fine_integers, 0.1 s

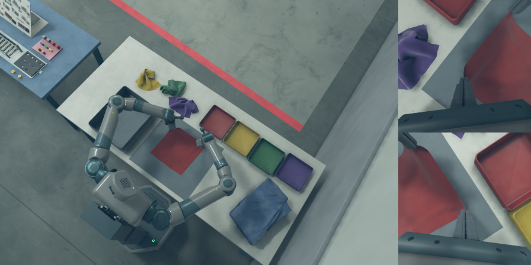R 672 -131 852, 8 10 -99, 75 -66 -1, 2. L 656 126 850, 10 -9 -99, -68 -73 0, 2. Base. Camera 52 -410 2976, 30 16 -94, 59 -81 5
67242,-13080,85206,-28063,-12587,-1804,155,65641,12583,85028,28735,-11247,1887,197,0,0,0

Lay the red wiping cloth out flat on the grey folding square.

70043,-12927,83784,-28036,-12730,-1894,170,68341,12755,83710,28789,-11128,2007,419,-6,-5,-1
